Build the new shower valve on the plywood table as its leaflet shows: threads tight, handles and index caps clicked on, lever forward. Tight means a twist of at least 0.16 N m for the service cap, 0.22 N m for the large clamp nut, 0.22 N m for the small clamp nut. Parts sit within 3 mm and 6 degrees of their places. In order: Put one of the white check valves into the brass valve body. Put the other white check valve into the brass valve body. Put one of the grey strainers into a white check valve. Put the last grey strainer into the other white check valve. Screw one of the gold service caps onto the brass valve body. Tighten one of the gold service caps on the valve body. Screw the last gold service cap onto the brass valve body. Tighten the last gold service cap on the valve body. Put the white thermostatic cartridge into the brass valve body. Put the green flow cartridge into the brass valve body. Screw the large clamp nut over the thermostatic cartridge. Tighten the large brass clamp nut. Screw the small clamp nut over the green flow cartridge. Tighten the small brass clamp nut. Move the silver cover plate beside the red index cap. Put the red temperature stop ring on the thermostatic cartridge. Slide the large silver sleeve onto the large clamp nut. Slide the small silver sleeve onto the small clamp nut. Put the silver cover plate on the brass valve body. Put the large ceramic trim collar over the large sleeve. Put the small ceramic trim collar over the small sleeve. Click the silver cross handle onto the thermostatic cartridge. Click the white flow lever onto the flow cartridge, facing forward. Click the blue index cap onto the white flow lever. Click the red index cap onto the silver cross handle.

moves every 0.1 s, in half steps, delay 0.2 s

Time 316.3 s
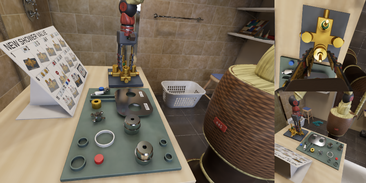C531 R490568432500600499592500538044e559428396

R502496499500568500500
R502496499500568500500
R502496499500568500500
R502496499500568500500
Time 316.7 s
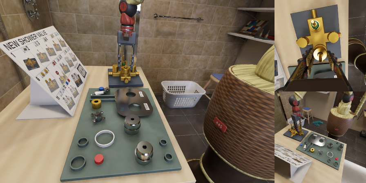C531 R490568432500600500600500494044e559428396

R502496499500568500500
R502496499500568500500
R502496499500568500500
R502496499500568500500
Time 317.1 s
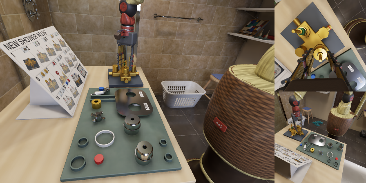C531 R490568432499600500587500451044e559428396

R502496499500568500500
R502496499500568500500
R502496499500568500500
R502496499500568500500
